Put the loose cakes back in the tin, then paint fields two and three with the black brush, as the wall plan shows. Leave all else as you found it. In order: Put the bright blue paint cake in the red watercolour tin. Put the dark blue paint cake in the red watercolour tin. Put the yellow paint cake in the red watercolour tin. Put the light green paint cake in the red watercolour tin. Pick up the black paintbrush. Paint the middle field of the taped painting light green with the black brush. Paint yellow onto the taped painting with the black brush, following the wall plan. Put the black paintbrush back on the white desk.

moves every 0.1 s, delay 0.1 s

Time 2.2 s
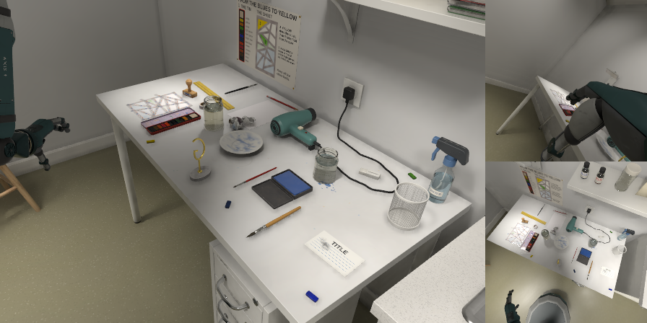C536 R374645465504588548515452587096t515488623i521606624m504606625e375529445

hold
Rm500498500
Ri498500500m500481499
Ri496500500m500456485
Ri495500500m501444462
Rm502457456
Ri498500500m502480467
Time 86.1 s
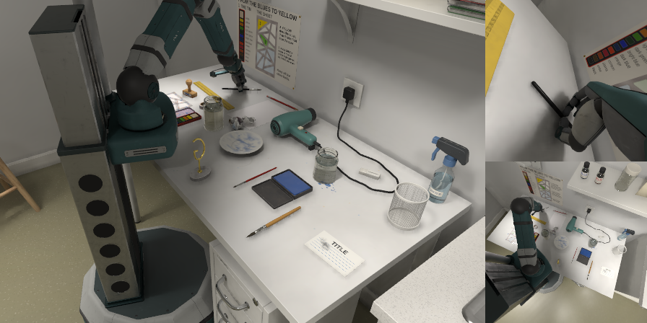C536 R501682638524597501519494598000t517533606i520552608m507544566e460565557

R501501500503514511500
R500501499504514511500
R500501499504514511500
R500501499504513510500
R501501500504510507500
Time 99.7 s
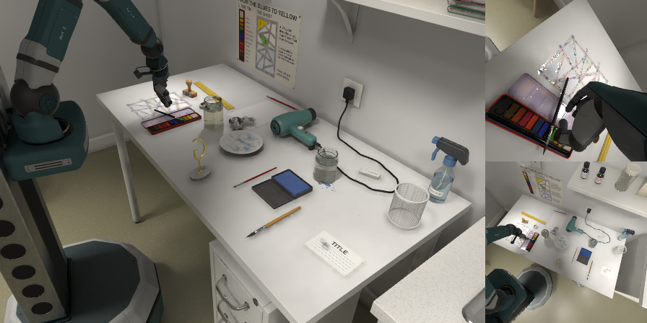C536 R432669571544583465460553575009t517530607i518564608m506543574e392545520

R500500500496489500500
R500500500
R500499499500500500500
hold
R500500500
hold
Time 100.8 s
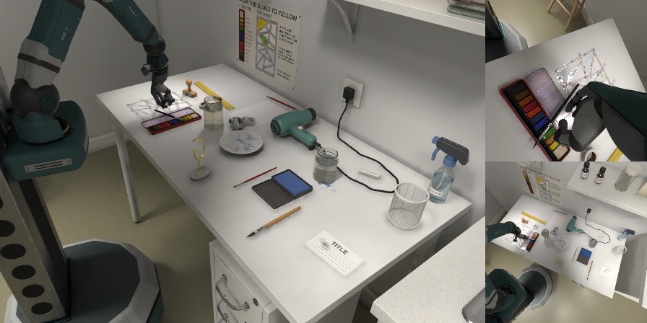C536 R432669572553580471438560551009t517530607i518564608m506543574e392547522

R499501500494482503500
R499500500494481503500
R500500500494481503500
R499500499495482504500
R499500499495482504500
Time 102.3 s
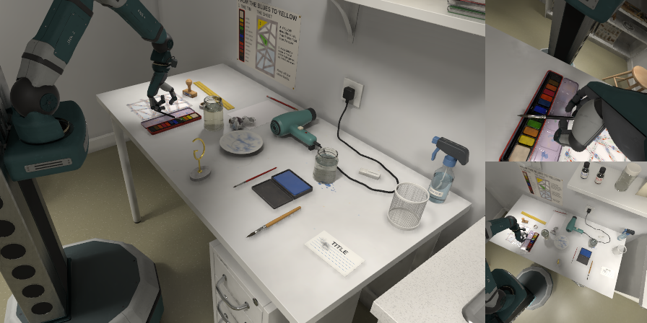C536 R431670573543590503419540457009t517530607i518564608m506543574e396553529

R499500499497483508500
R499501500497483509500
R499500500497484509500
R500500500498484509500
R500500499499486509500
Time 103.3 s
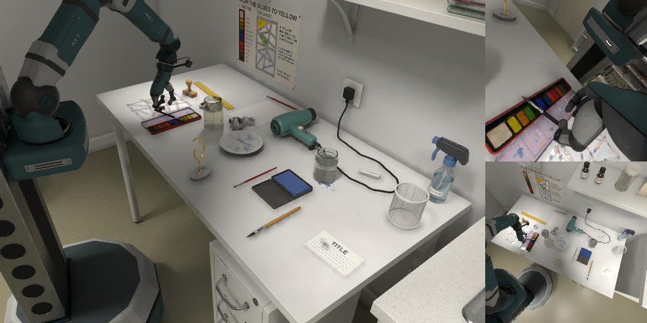C536 R429670572518598510438519424009t517530607i518564608m506543574e399558532

Rt501497504i500503505m500500504
Rt501487514i498516515m499505523
Rt501474517i502531517m498528544
Rt499465512i503536510m498552545
Rt498472505i504525502m500552529
Rt498483500i505508500m502536510
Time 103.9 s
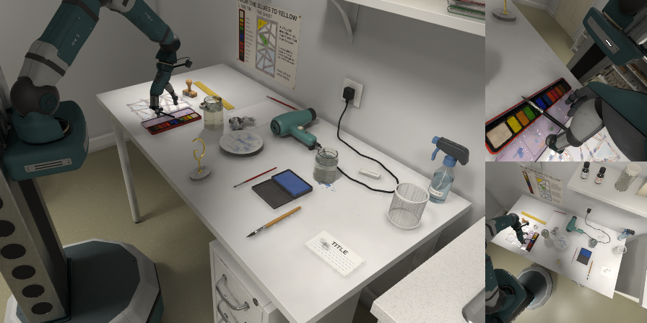C536 R429670572518598510438519424084t517496625i520603625m504587625e399558532

Rt498492498i504503499m502519500
Rt499496499
hold
hold
R501501500t500513501i500488501m500492500
R501502500t500512501i500484501m500488500
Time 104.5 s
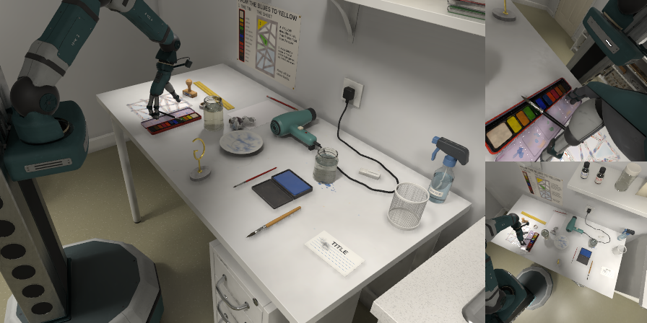C536 R429670572518598510438519424096t515488623i523605624m506606625e399558532

R500503500t500514501i500485501m500488500
R500503501t500512500i500488500m501488500
R500503501t500513500i500487500m501488500
R501503500t500512500i500488500m500488500
R501503500t500511500i500488500m500488500
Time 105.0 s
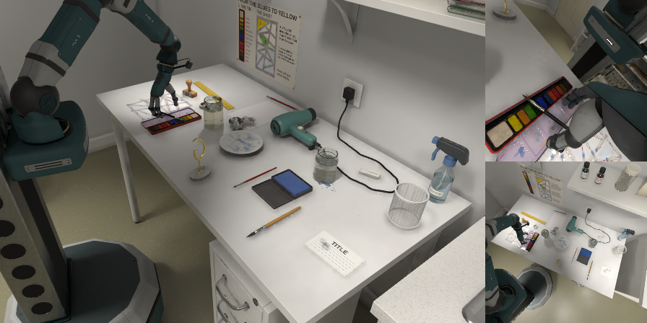C536 R430672573518598510437519424060t516509624i523582625m507586625e399559533

R500503500t500510500i500488500m500488500
R500504500t500509500i500488500m500488500
R500504500t500509500i500495500m500488500
R501505500t500510500i500495500m500495500
R500507500t500503500m500495500
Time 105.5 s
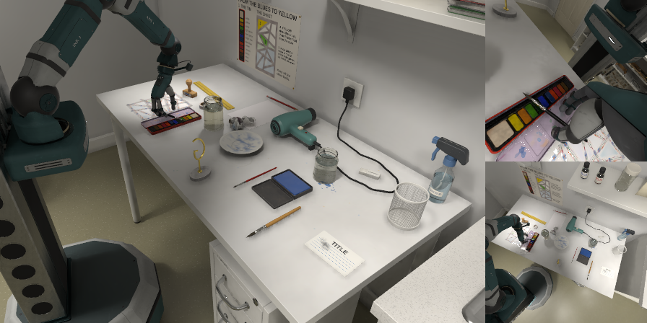C536 R430674573518598510437519424029t515523625i523567625m507568625e400560534

R500508500t500504500m500497500
R500508500t500502499
R500505500t500507498i500497499m500496499
Rt500502500i500499500m500499500
R500501500t500504499i500498499m500498499
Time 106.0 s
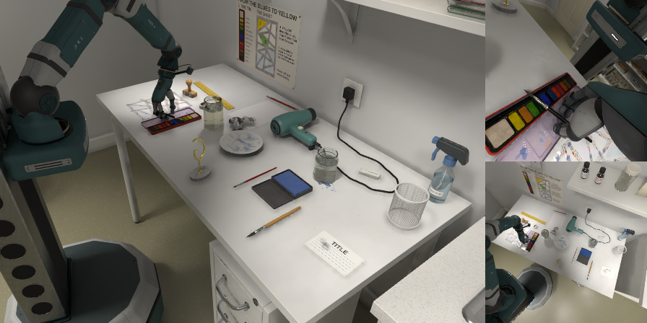C536 R430677573518598510437519424018t516531623i523563625m506563625e401562535

Rt500506499i500497499m500497499
Rt500502501i500496501m500496501
Rt499501501i500498501m500497501
Rt499500501i500497501m500497501
Rt500503500i500494500m500495500
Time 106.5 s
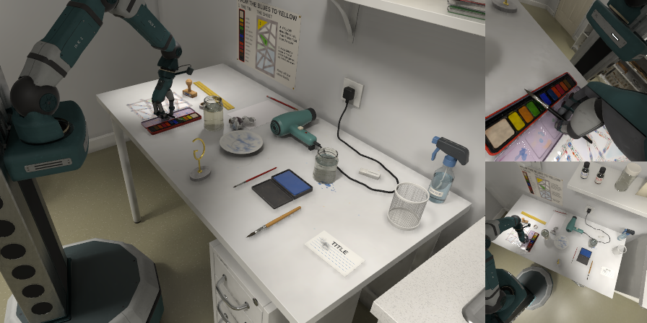C536 R430677573518598510437519424011t515533624i523559626m506559625e401562535

Rt500504500m500495500
Rt500504500i500494499m500495500
Rt500501500i500498499m500499500
R500495500t501506498i499496499m500498499
R500489500t501512496i499495498m499496497
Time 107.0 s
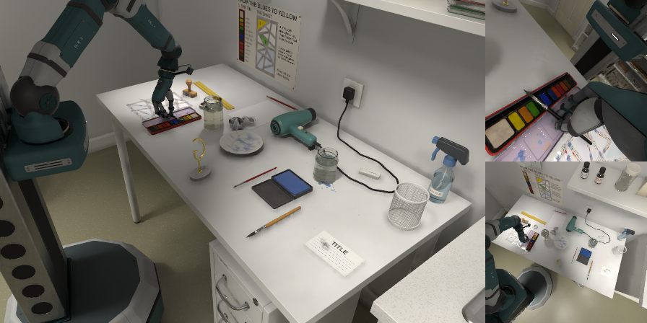C536 R430677573518598510437519424006t515534625i524554626m507555626e400562535

R500487500t502514495i499494498m499494497
R500488500i499493497
R500493500i498492497m500493497
hold
hold
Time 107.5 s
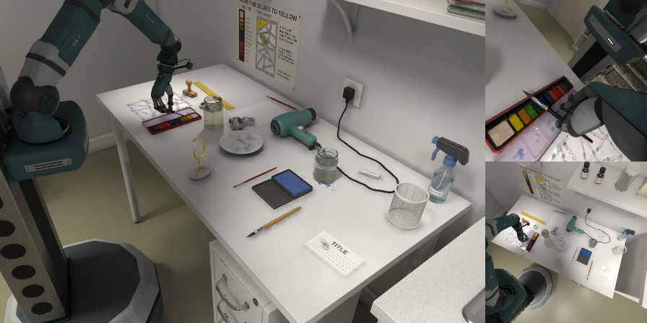C536 R430672573518598510437519424003t515536624i524554626m506555625e399559533

R502500490503502498500
R505501478506504496500
R508500470508506495500
R508501471507506495500
R505504481505504496500
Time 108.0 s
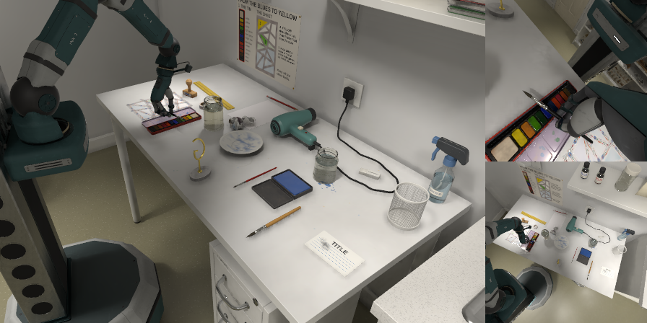C536 R433672564524595517434529431003t515536624i524554626m507555625e399552525

R502507493502502498500
R502506500
R502504501
R501502500
R501502501
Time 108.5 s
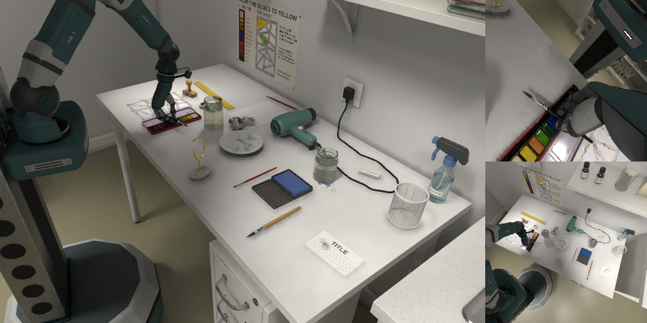C536 R435675561527594519433533434003t515536624i524553625m507554625e400552524

R502502501
R502502500500501500500
R502501500
hold
R501501501
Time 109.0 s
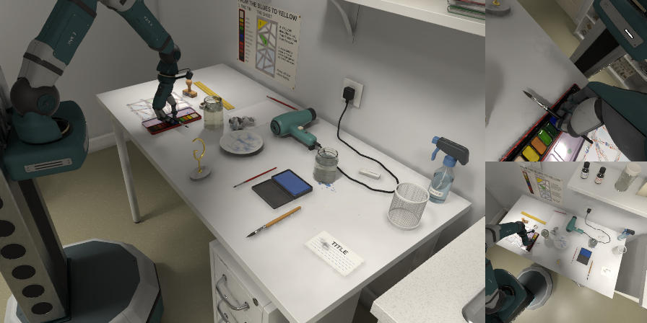C536 R435675561527594519432533434003t515536624i524553625m507554625e401552524

hold
hold
R500499500
R500491500
R499481500
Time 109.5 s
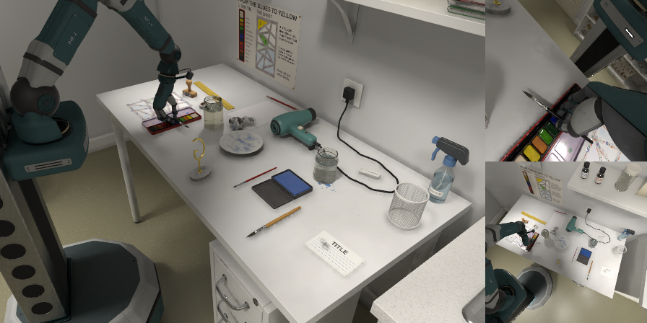C536 R436675561527594519432533434003t515536624i524553625m507554625e400552524

R499471501
R499467503500499500500
R499471503t502514496i499494498
R499478502
R500488501
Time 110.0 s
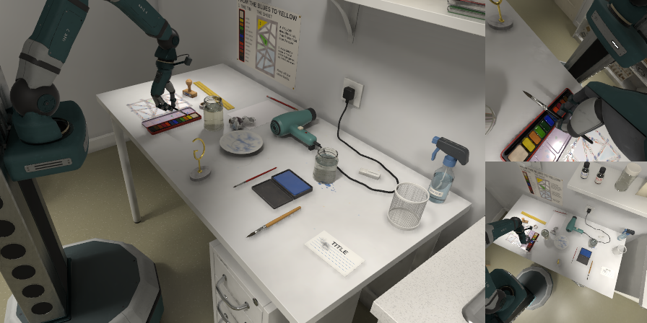C536 R435661562527594520433533433003t515536624i524554626m507554625e396546518

hold
R500500500
hold
hold
R505492498501502499500
R512483497503505497500
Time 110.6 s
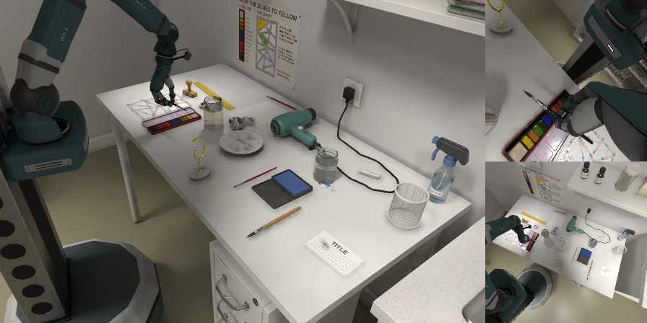C536 R435659562527594519433533434003t516536624i524554626m507554625e395545517

R522476495505510494500
R530475494506514493500
R534477493507515492500
R534480493507515492500
R535484493507515491500
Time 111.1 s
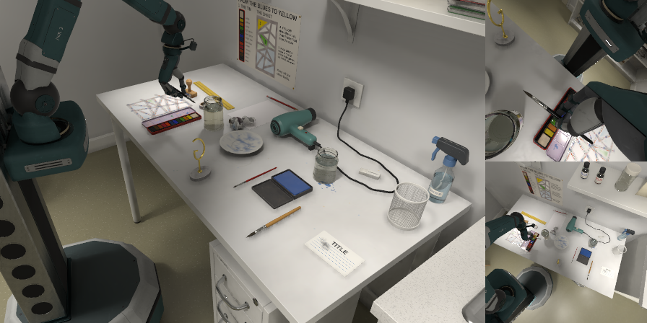C536 R450647559542588521426547452003t516536624i524554626m507554625e395541509

R537489493507515491500
R537494491507515491500
R536496490507515492500
R536497489507515491500
R537498489508515491500
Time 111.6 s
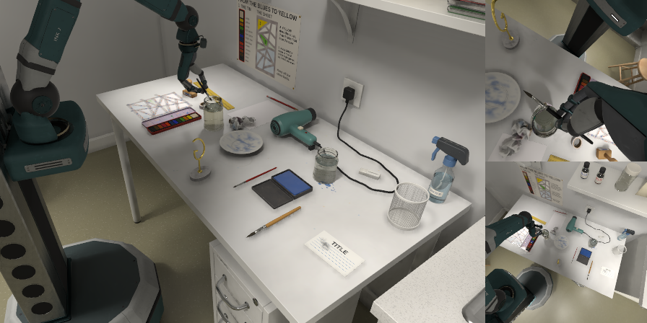C536 R470642555560578517425563480003t516536624i524554626m507554625e399541505

R537497487508515491500
R537496486508515491500
R538495486508515491500
R538495485508514491500
R538495484508514491500
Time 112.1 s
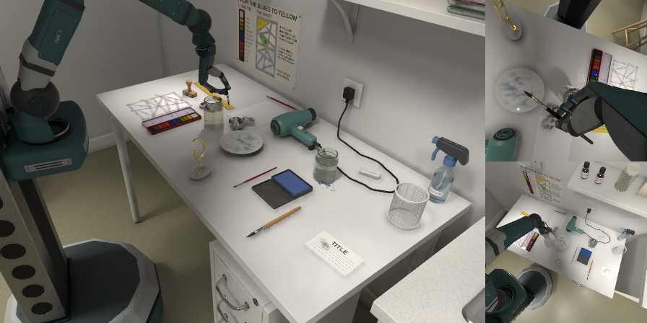C536 R490639548575565509434575510003t516536624i524554626m507554625e404542502

R537495483508514491500
R537495482508514491500
R537495481508514491500
R537495480509514491500
R537493480509514490500
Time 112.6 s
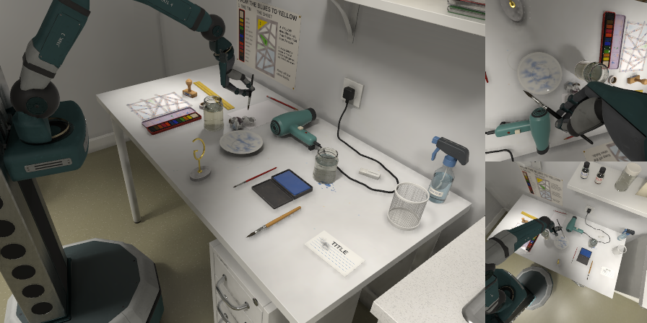C536 R510636539585552497452580536003t516536624i524554626m507554625e410545499

R537493479509513490500
R537493478509513490500
R536493476509513490500
R535492476509513489500
R535492475509512489500
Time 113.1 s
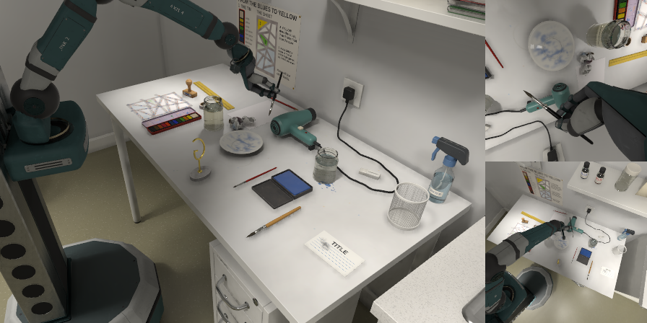C536 R530632527591539482478578558003t516536624i524554626m507554625e416548495

R534493475510512489500
R534494475510512489500
R534494474510511489500
R534495474510511489500
R532497474510510489500
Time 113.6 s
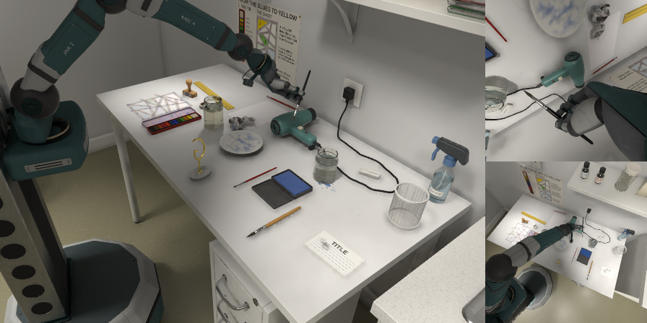C536 R548628514591526468506568573003t516536624i524554626m507554625e424554492

R531500473510510488500
R531503473511510487500
R530507472511509487500
R528511474510508488500
R522511479508506490500
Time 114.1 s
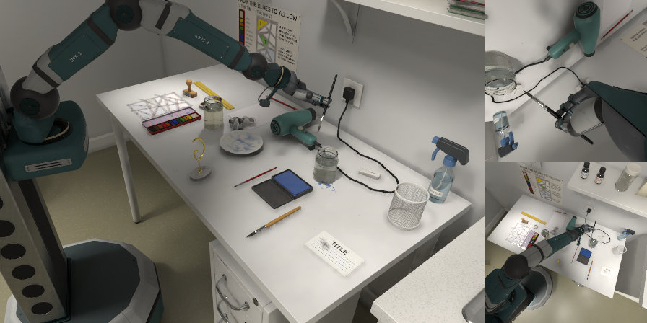C536 R565629499589514456533548581003t516536624i524554626m507554625e434565488

R515509485506504493500
R508505493503502496500
R503502498
hold
R499500500
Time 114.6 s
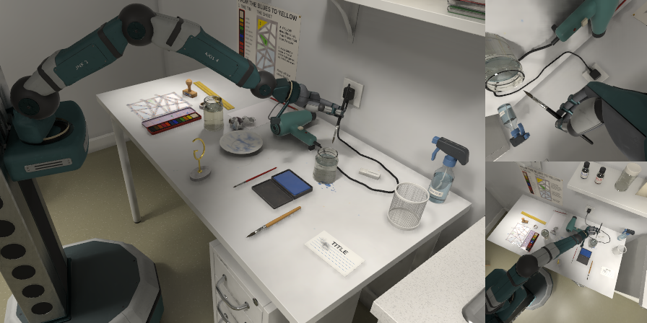C536 R571632494587510452541539583003t516536624i524554626m507554625e437570486

hold
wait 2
R497507497
R493514493500501500500
R492520489
R491524487500502500500
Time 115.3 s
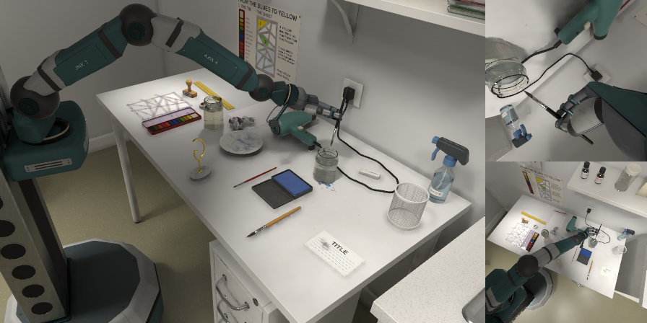C536 R569636492587510452542539582003t516536624i524554626m507554625e437570486

R492527488
R493527489500502500500t502514495i498492497m499495497
R494524491
R495518493
R495510497
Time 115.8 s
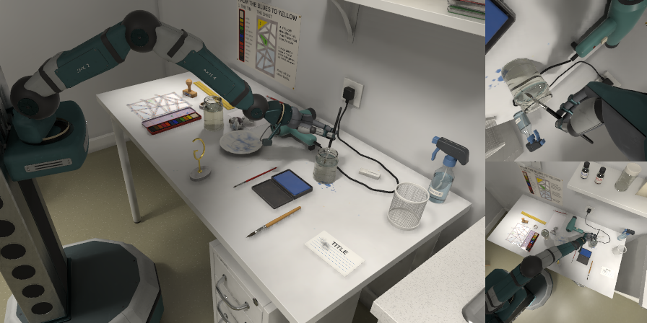C536 R565648486586510449544539581003t516537624i525554626m507555625e440574484

R496503500
R498499499
R501498495500501500500
R503499497
R503500501
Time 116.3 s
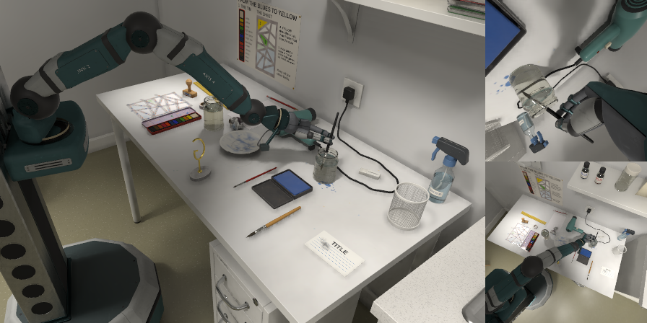C536 R564650485585510449544539581003t516537624i525554626m506555625e440574484

R502500503500500500500
hold
hold
hold
R501494502500500500500
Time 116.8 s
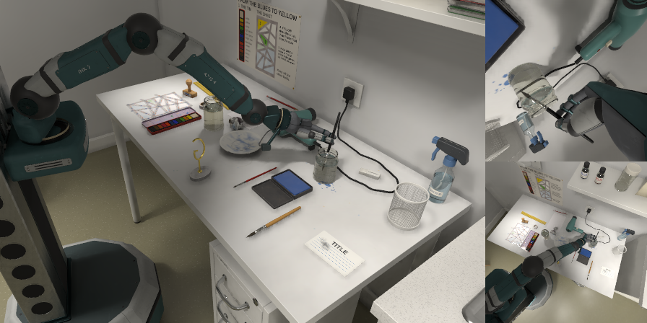C536 R565650486585510449544538581003t516537624i525554626m506555625e440574484

R503486505
R505478508500499500500
R506473510500499500500
R506470511500499500500
R505470512500498500500
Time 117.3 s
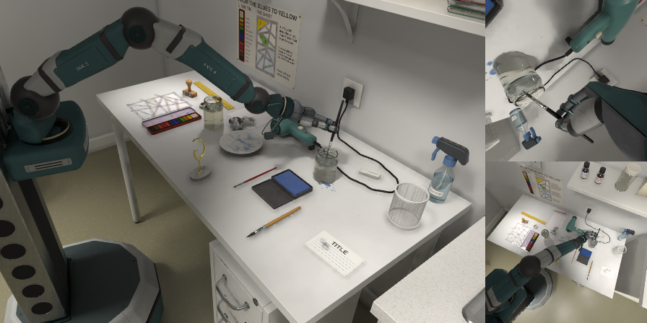C536 R567638490586510451543538582003t516537624i525554626m506555625e437570485

R498476516499497500500
R490480522499496500500
R481480531498495500500
R475477539498493501500
R471478543497492501500
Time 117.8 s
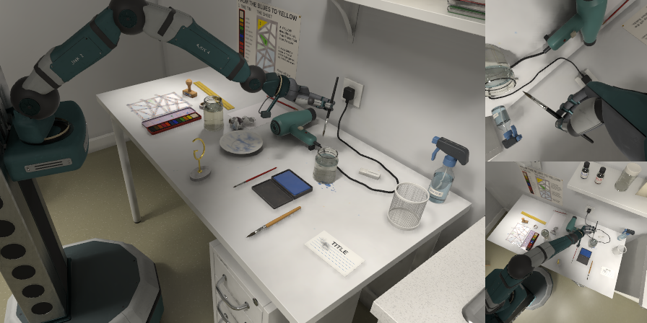C536 R561626503590509458536541584003t516537624i525554626m506555625e430560489

R468482544497492500500
R466489543497491500500
R465493542497491500500
R463498541497491501500
R461501540497491501500
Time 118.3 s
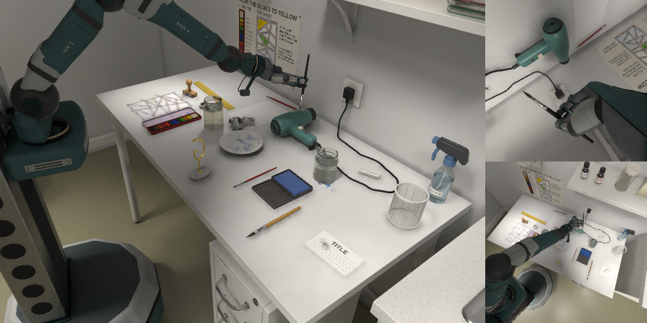C536 R543621526596507472522546586003t516537624i525554626m506555625e418550495

R459503539497491500500
R459502539497490500500
R460501539497490500500
R460500538497490500500
R458500537497490500500
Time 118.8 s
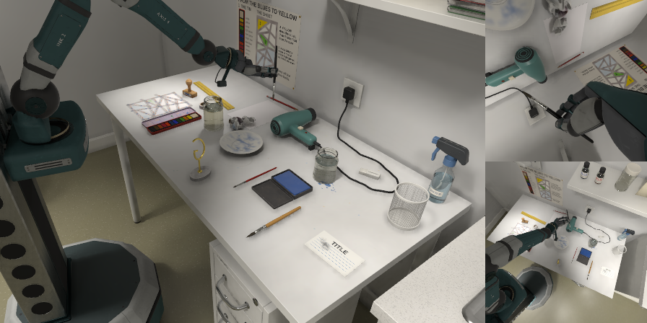C536 R521621546599506488507550586003t516537624i525554626m506555625e408543499

R456501537497489499500
R455501535497489499500
R453502533497489499500
R451502530497489500500
R449502528497489499500
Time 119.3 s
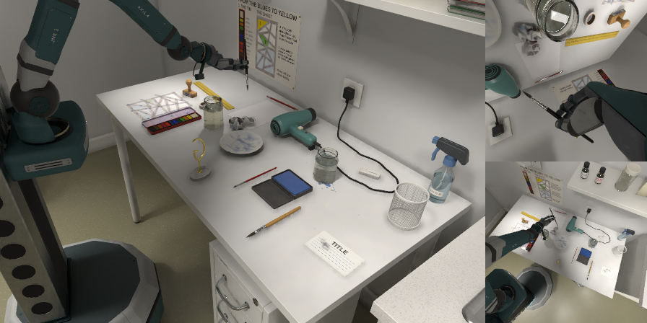C536 R497622564600504507492555583003t516537624i525554626m506555625e397539501

R447501524496489499500
R446501520496489499500
R446501519497489499500
R446502520497488499500
R446503519497488498500
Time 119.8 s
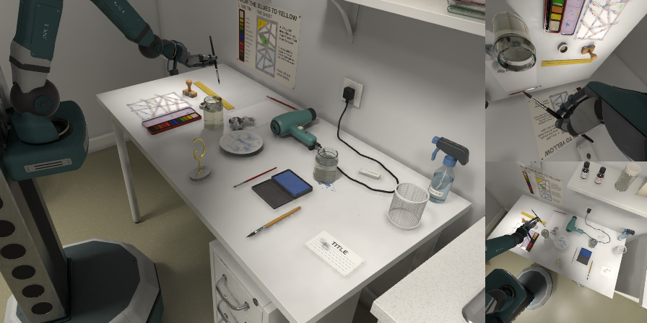C536 R469623575596503527477561576003t516537624i525554626m506555625e385534499

R446504517497487498500
R446508516497487498500
R448514514497487498500
R451523511497488498500t501514495i497491496m500495498
R454531508498489499500
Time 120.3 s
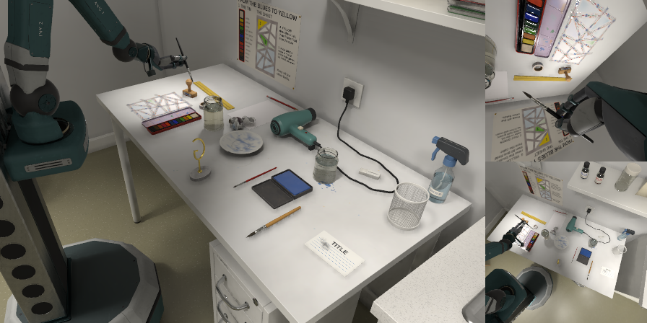C536 R442629583588501547464566566003t515537624i524554626m507555625e379533500

R460539505498491499500
R465545503498492499500
R469549501499492498500
R472547499499493498500
R479539498499495499500i498492497
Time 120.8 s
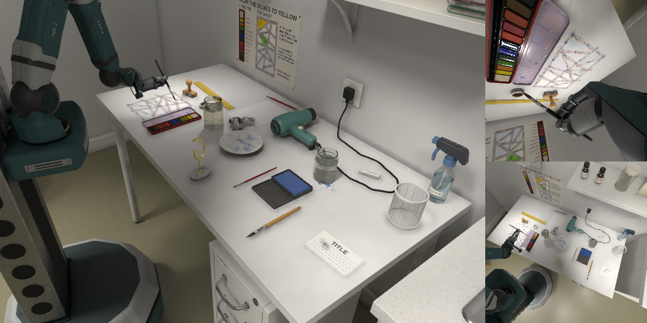C536 R424652584581501559457569558003t515537624i524554625m507555625e385543520

R487529499499497500500
R494516500
hold
R499500500
hold
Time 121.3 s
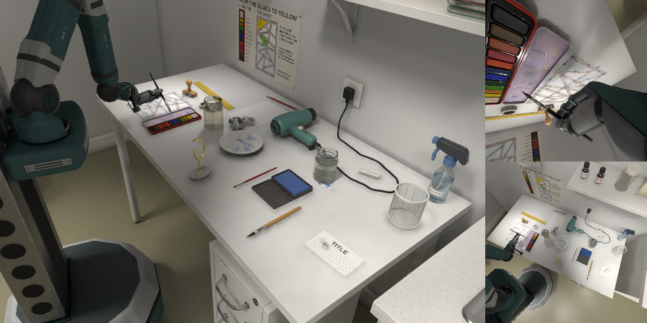C536 R421660584579501561455569557003t515537624i523554625m507555625e387548528

hold
hold
hold
R501510501
R502518503
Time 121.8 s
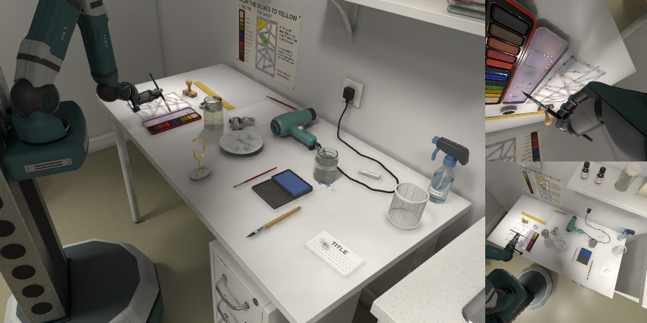C536 R421660584579501561455569557003t515537624i523554625m507555625e387548527

R501518504
R499511503500499500500
R497504503
R497501503500499500500
R497500503t503514495i499493497m499494497
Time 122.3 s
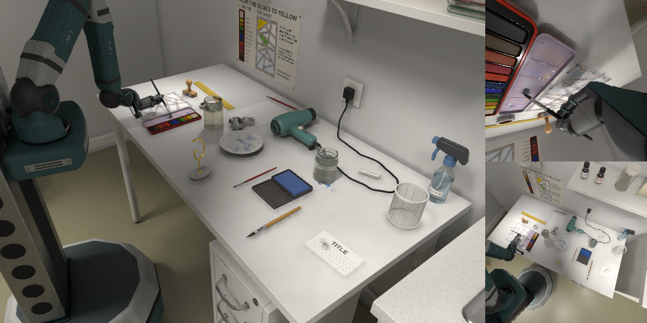C536 R420666586578501562455569556003t515537624i523554625m507556626e389555534

R497500503500499500500
R497500503
R498500503500499500500
R497499503
R497499502500499500500
